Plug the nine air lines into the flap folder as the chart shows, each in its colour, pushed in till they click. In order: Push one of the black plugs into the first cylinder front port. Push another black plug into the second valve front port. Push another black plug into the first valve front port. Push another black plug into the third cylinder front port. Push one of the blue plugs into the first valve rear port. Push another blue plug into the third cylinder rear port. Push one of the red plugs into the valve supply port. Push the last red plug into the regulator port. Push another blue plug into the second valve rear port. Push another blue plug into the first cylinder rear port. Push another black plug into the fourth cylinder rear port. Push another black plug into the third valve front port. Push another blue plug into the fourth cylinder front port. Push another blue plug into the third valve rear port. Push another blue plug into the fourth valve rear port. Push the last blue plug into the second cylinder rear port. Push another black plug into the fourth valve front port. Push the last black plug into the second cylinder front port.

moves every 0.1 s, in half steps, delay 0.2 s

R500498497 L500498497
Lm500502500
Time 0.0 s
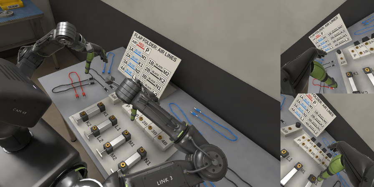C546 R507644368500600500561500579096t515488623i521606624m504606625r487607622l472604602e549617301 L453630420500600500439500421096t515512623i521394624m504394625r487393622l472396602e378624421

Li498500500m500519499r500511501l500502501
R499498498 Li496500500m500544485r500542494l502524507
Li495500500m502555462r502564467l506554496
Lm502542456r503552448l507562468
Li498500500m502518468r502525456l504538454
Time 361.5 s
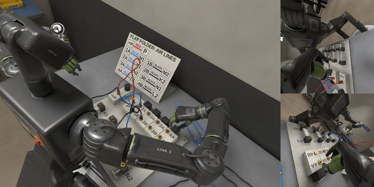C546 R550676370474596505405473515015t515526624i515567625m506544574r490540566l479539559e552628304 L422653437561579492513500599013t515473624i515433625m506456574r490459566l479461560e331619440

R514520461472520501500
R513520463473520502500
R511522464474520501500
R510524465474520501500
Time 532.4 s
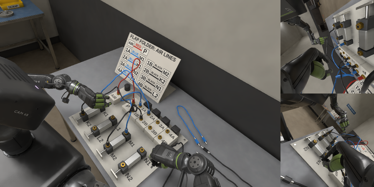C546 R523677328489597522418478552003t516533624i516557625m507545563r490543556l478542551e547627233 L468659392587534536462499593011t515472624i515434625m506457574r490460566l479461560e344641399

R486496530524486479500
R485498529524486479500e505506512
R482500526524486479500
R481502524526486481500
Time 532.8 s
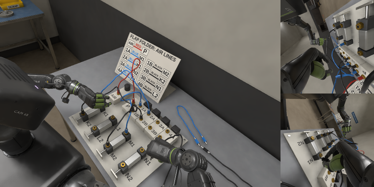C546 R521676335500592539410483539003t517533624i516557625m507545563r490543556l478542551e547630235 L468659392587534536462499593011t515472624i515434625m506457574r490460566l479461560e344641399

R478506524526486481500
R477510522524486479500
R476512521524488479500
R477512520523488480500
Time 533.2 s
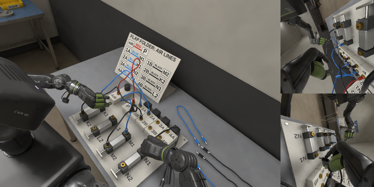C546 R517676341508582556404491527003t517533624i516557625m507545563r490543556l478542551e548632237 L468659392587534536462499593011t515472624i515434625m506457574r490460566l479461560e344641399

R480512514517492486500
R484512509510496494500
R487512506
R485514505
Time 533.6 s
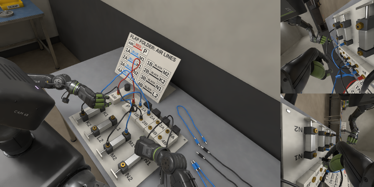C546 R513679346513572568402500519003t517533624i516557625m507545563r490543556l478542551e548635239 L468659392587534536462499593011t515472624i515434625m506457574r490460566l479461560e344641399

R490510503
hold
hold
R499498498
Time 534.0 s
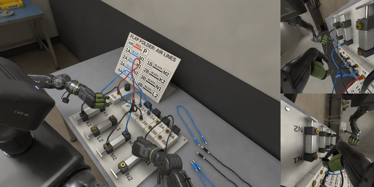C546 R511682347513572569402500518003t517533624i516557625m507545563r490543556l478542551e548638240 L468659392587534536462499593011t515472624i515434625m506457574r490460566l479461560e344641399

hold
hold
hold
R500498500499500498500
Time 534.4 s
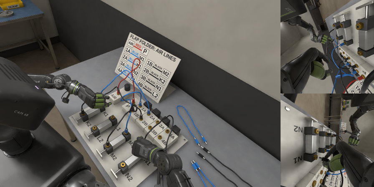C546 R511682347513572569402500519003t517533624i516557625m507545563r490543556l478542551e548638240 L468659392587534536462499593011t515472624i515434625m506457574r490460566l479461560e344641399

hold
hold
hold
hold
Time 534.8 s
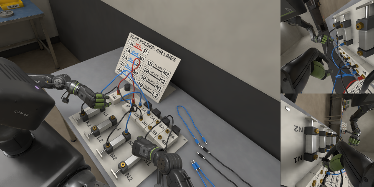C546 R511682347513572568402500519003t517533624i516557625m507545563r490543556l478542551e548638240 L468659392587534536462499593011t515472624i515434625m506457574r490460566l479461560e344641399

hold
hold
hold
hold
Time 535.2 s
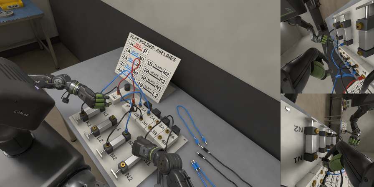C546 R511682347513572568402500519003t517533624i516557625m507545563r490543556l478542551e548638240 L468659392587534536462499593011t515472624i515434625m506457574r490460566l479461560e344641399

R497504497513500497500
R496512495526500493500
R495514494531500490500
R496512495528500489500
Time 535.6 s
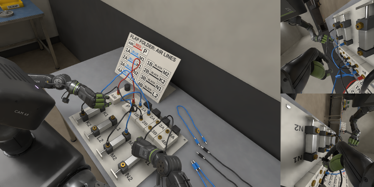C546 R511682347514567573402501519003t517533624i516557625m507545563r490543556l478542551e548638239 L468659392587534536462499593011t515472624i515434625m506457574r490460566l479461560e344641399

R497508497519500494500
hold
hold
hold
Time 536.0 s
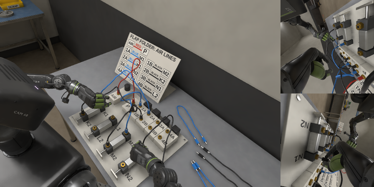C546 R510684347517553583402503519003t517533624i516557625m507545563r490543556l478542551e546636235 L468659392587534536462499593011t515472624i515434625m506457574r490460566l479461560e344641399

hold
hold
hold
hold
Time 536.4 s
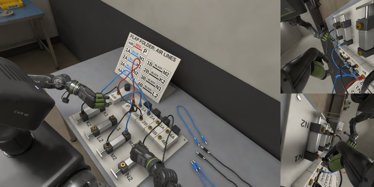C546 R510684347517553583402503519003t517533624i516557625m507545563r490543556l478542551e546636234 L468659392587534536462499593011t515472624i515434625m506457574r490460566l479461560e344641399

hold
hold
hold
Rt499513495
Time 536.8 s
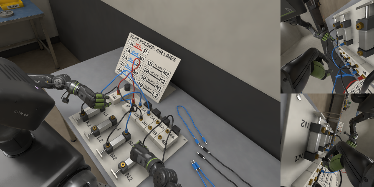C546 R510684347517553583402503519003t517533624i516557625m507545563r490543556l478542551e546636235 L468659392587534536462499593011t515472624i515434625m506457574r490460566l479461560e344641399

hold
hold
hold
hold
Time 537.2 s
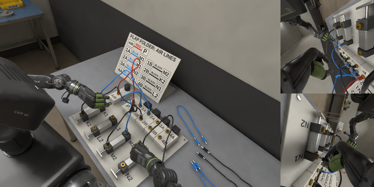C546 R510684347517553583402503519003t516533624i516557625m507545563r490543556l478542551e546636235 L468659392587534536462499593011t515472624i515434625m506457574r490460566l479461560e344641399

hold
hold
hold
hold
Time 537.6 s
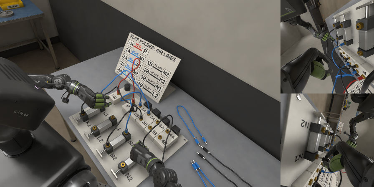C546 R510684347517553583402503519003t516533624i516557625m507545563r490543556l478542551e546636235 L468659392587534536462499593011t515472624i515434625m506457574r490460566l479461560e344641399

hold
hold
hold
R500498500
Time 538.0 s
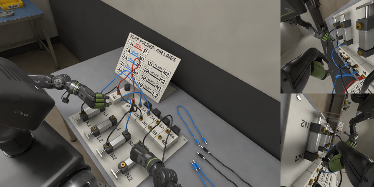C546 R510684347517553583402503519003t516533624i516557625m507545563r490543556l478542551e546636235 L468659392587534536462499593011t515472624i515434625m506457574r490460566l479461560e344641399

R500500500
R500502500
R500504500
R500506500
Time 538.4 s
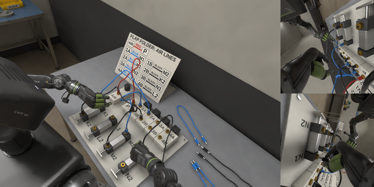C546 R510685347517553583402503519003t516533624i516557625m507545563r490543556l478542551e546636235 L468659392587534536462499593011t515472624i515434625m506457574r490460566l479461560e344641399

R498508501
R498508501
R499508498
R500504497
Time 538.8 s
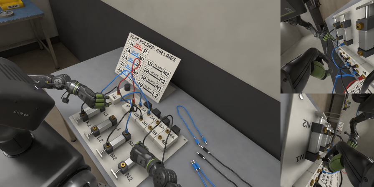C546 R510686347517553583402503519003t516534623i516557625m507545563r490543556l478542551e546638235 L468659392587534536462499593011t515472624i515434625m506457574r490460566l479461560e344641399

Rt502516495i503484494
Rt503519494i504481492
Rt503522492i504478490
Rt503524490i503474487
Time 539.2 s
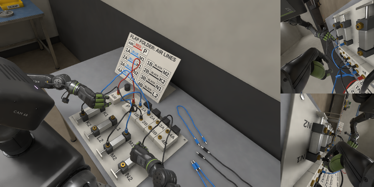C546 R510687347517553583402503519002t516534623i518557625m507545563r490543556l478542551e546638235 L468659392587534536462499593011t515472624i515434625m506457574r490460566l479461560e344641399

Rt502525489i499473485
Rt503526488i503472485
Rt503522491i504477489
Rt502514495i502485494m500500499r500501499l500500499
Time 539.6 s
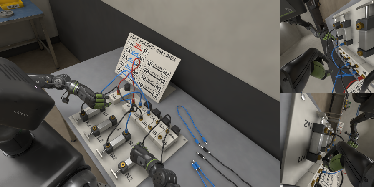C546 R510687347517553583402502519001t516535624i517557625m507545563r490543556l478542551e546638235 L468659392587534536462499593011t515472624i515434625m506457574r490460566l479461560e344641399

Rt502512496i502488495
hold
hold
Rm500500501
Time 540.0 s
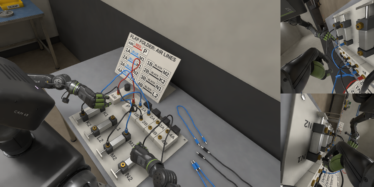C546 R510687347517553583402503519002t516534624i516557625m507545562r490543555l478542550e546638235 L468659392587534536462499593011t515472624i515434625m506457574r490460566l479461560e344641399

hold
hold
R499502498498500501500
R499506498500500503500
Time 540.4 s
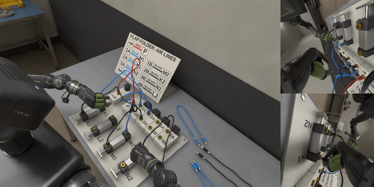C546 R510687347517553583402503519002t516534624i516557625m507545563r490543555l478542550e546638235 L468659392587534536462499593011t515472624i515434625m506457574r490460566l479461560e344641399

R500510500501500504500
R502514499501500504500t504516495i503484494
R502516499500500506500t505519493i503481492
R502518499500500506500t506522492i504478491
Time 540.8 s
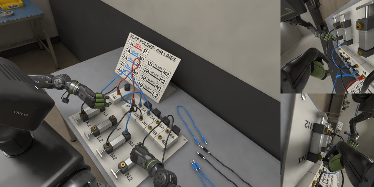C546 R510688347516553583402500519002t514534623i516557625m507545563r490543555l478542550e545639235 L468659392587534536462499593011t515472624i515434625m506457574r490460566l479461560e344641399

R502516499500500506500t507525490i505476489
R503518500t508527488i506473486
Rt509529487i506472485
R503512500498500501500
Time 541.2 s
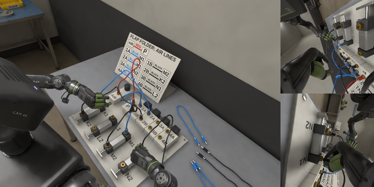C546 R510690347514553584402496519001t513535623i516557625m507545563r490543555l478542550e544641234 L468659392587534536462499593011t515472624i515434625m506457574r490460566l479461560e344641399

hold
hold
hold
hold
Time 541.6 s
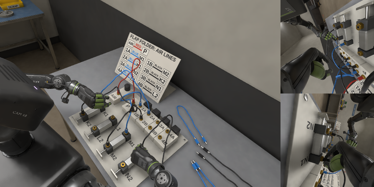C546 R510690347514553584402496519001t513535623i516557625m507545563r490543555l478542550e544641234 L468659392587534536462499593011t515472624i515434625m506457574r490460566l479461560e344641399

R501504502
R501500502
R501496502
R501494502
R500494500t508526489i505475488
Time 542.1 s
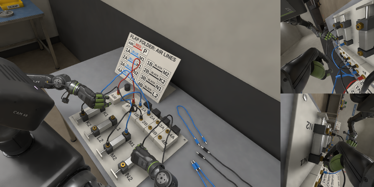C546 R510690347514553584402496519001t514535623i516556625m507545563r490543555l478542550e544641234 L468659392587534536462499593011t515472624i515434625m506457574r490460566l479461560e344641399

Rt507521492i504480491
R500496500t507525490i505477489
Rt507528488i506474487
Rt507529487i506473486
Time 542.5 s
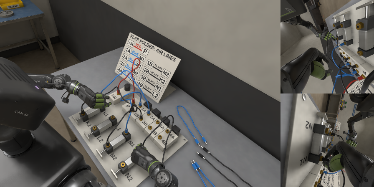C546 R510689347514554583402496519002t516534624i516556625m507545563r490543555l478542550e545640234 L468659392587534536462499593011t515472624i515434625m506457574r490460566l479461560e344641399

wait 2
Rt503515495i502485494
Rt499500500i500499500
R500498500t500498500i500502500
Rt500496500i499504500
Rt500494500i500507500m500500502r500499502l500499501
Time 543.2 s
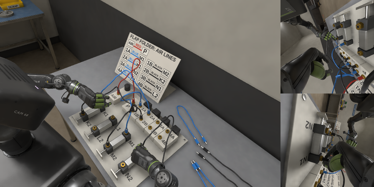C546 R510689347514553583402496519003t516534624i516557625m507545563r490543555l478542550e545640234 L468659392587534536462499593011t515472624i515434625m506457574r490460566l479461560e344641399

R499500498i499508500m500501504r500496504l500499503
Rt499497500i499505500m499500505r500499505l501498506
Rm500497506r500499503l501499504
Rm499498506r500500506
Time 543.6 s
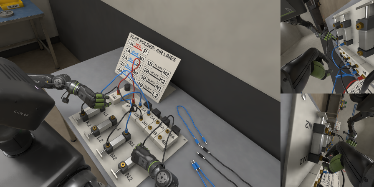C546 R511689347514553583402496519012t516528624i516564625m507545565r490542557l478541551e544640234 L468659392587534536462499593011t515472624i515434625m506457574r490460566l479461560e344641399

Rl500500502
R499496493m500501503r500499505
R497490481m500500502r500500502
R495482470m500500502l500500502
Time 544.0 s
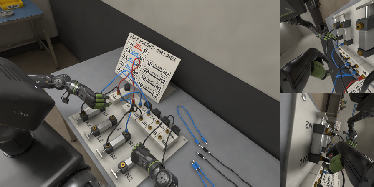C546 R510689347514553583402496519013t515527624i515566625m506543572r490540564l478540556e544640234 L468659392587534536462499593011t515472624i515434625m506457574r490460566l479461560e344641399

R493478464
R494484471
R495492485l501499501
hold
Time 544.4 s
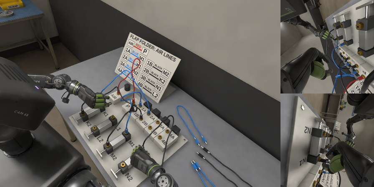C546 R510686341514553583402496519013t515527624i515567625m506543574r490540566l478540558e544633230 L468659392587534536462499593011t515472624i515434625m506457574r490460566l479461560e344641399

hold
hold
hold
R511494491489494509500
R523488483482488518500
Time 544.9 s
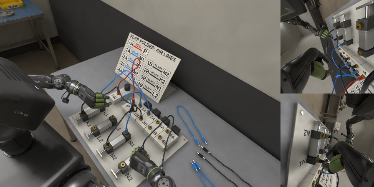C546 R509685339514553583402496519013t515527624i515566625m506543574r490540566l479539559e544630229 L468659392587534536462499593011t515472624i515434625m506457574r490460566l479461560e344641399

R527484482479486521500
R525484484474486519500
R524486485472486516500
R522490486471488515500
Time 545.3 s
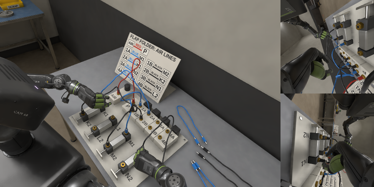C546 R513684336502563578402487513013t515527624i515566625m506543574r490540566l479539559e544628229 L468659392587534536462499593011t515472624i515434625m506457574r490460566l479461560e344641399

R522492489471490512500
R523494490469490510500
R522496492468490509500e513530534
R520500493466492506500
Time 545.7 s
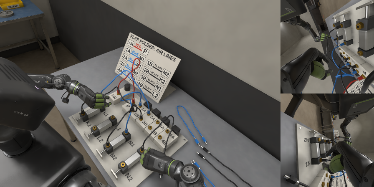C546 R517682333487578562403478507013t515527624i515566625m506543574r490540566l479539559e545632232 L468659392587534536462499593011t515472624i515434625m506457574r490460566l479461560e344641399

R520502493466494503500
R519504494466494503500
R517504496467496502500
R516506497466496500500
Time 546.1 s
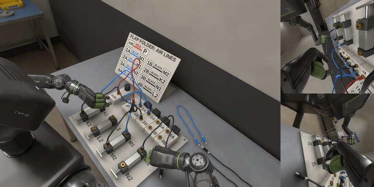C546 R522683330479589540404475507013t515527624i515566625m506543574r490540566l479539559e548639240 L468659392587534536462499592011t515472624i515434625m506457574r490460566l479461560e344641399

R514508498465496499500
R514510498465498496500
R516510500466498495500
R514512501466498495500
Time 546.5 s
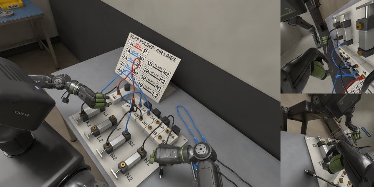C546 R526685329478597511403477511013t515527624i515566625m506543574r490540566l479539559e551645252 L468659392587534536462499592011t515472624i515434625m506457574r490460566l479461560e344641399

R511512501466500495500
R513512500467502492500
R514514501468502490500
R514516501468500490500
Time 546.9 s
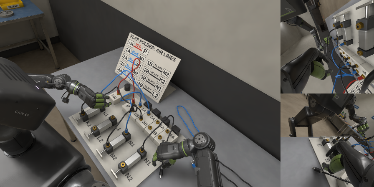C546 R529688328481598489403483515013t515527624i515566625m506543574r490540566l479539559e552647261 L468659392587534536462499592011t515472624i515434625m506457574r490460566l479461560e344641399

R511516501467502489500
R510516502470502489500
R507520502479502491500
R503526503490500495500
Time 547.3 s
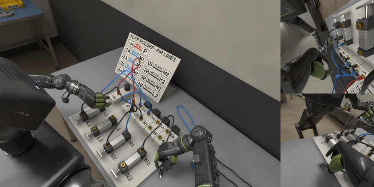C546 R533691327487593465402494520013t515527624i515566625m506543574r490540566l479539559e552649270 L468659392587534536462499592011t515472624i515434625m506457574r490460566l479461560e343641399

R498532504
R498530504
R498518501
hold
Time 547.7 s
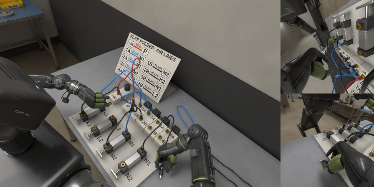C546 R534697328491589456402500520013t515527624i515566625m506543574r490540566l479539559e551651275 L468659392587534536462499593011t515472624i515434625m506457574r490460566l479461560e343641399

hold
hold
hold
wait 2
R499496498
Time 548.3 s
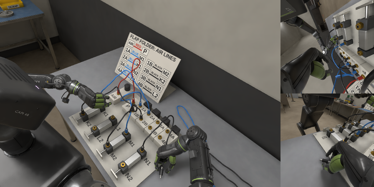C546 R534700328491589456402500520013t515527624i515566625m506543574r490540566l479539559e550652276 L468659392587534536462499593011t515472624i515434625m506457574r490460566l479461560e343641399

hold
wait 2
R498508501500502500500
R498516504502504499500
R498516504
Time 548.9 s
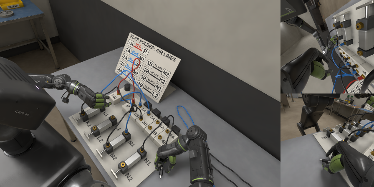C546 R534699328491589456402500520013t515527624i515566625m506543574r490540566l479539559e551652276 L468659392587534536462499593011t515472624i515434625m506457574r490460566l479461560e343641399

R498510501
R499508498
R499506498
hold
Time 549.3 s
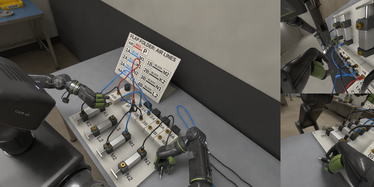C546 R534703329491590457402500522013t515527624i515566625m506543574r490540566l479539559e550653276 L468659392587534536462499593011t515472624i515434625m506457574r490460566l479461560e343641399

hold
Rt500503500i501496500
hold
Rt500503500i501496500
